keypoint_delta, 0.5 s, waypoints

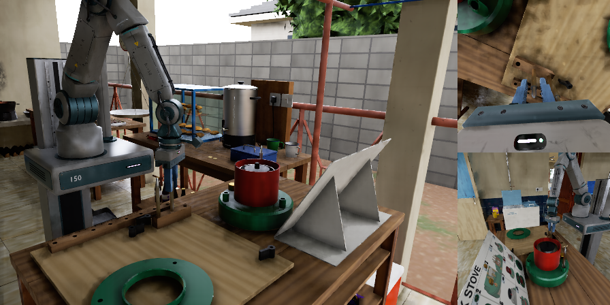R -166 350 911, 0 100 0, -25 0 -97, 26. Camera 1279, 1 26 97, 100 -2 0

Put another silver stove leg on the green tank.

R500501500496500484504500516
